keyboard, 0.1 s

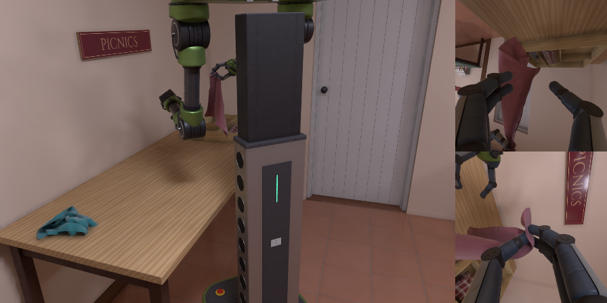R -80 235 1932, -90 27 35, -24 -96 15, 0, tips 0 -8 144, 12 3 146, -12 2 148. L -213 434 1874, 63 49 60, -70 1 72, 58, tips 0 38 145, 12 -37 147, -12 -37 147. Base. Camera 726, -1 34 94, 100 3 0

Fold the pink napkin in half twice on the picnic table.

R> d1 s1 q1 L> f1 w3 i1 e1
